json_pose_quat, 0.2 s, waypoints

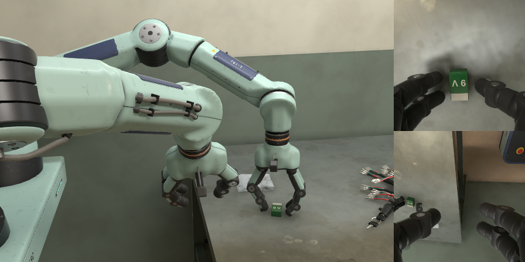R 519 -92 172, 11 58 -81, -99 10 -7, 53, tips 0 -38 177, 15 37 178, -15 37 178. L 741 99 23, 2 -1 -100, -95 32 -2, 44, tips 0 33 176, 15 -33 178, -15 -33 178. Camera 424 -954 606, 10 94 -32, 99 -11 -3
{"right": {"position": [0.519, -0.092, 0.172], "rotation": [0.249, -0.646, 0.698, 0.183], "gripper": 0.053, "thumb": [0.000, -0.038, 0.177], "index": [0.015, 0.037, 0.178], "middle": [-0.015, 0.037, 0.178]}, "left": {"position": [0.741, 0.099, 0.023], "rotation": [0.006, -0.582, 0.813, -0.010], "gripper": 0.044, "thumb": [0.000, 0.033, 0.176], "index": [0.015, -0.033, 0.178], "middle": [-0.015, -0.033, 0.178]}}

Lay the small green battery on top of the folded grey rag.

{"right": {"gripper": 0.052, "index": [0.015, 0.036, 0.178]}, "left": {"position": [0.741, 0.099, 0.022], "rotation": [0.007, -0.581, 0.814, -0.012], "gripper": 0.033, "thumb": [0.000, 0.027, 0.176], "index": [0.015, -0.026, 0.178], "middle": [-0.015, -0.026, 0.178]}}
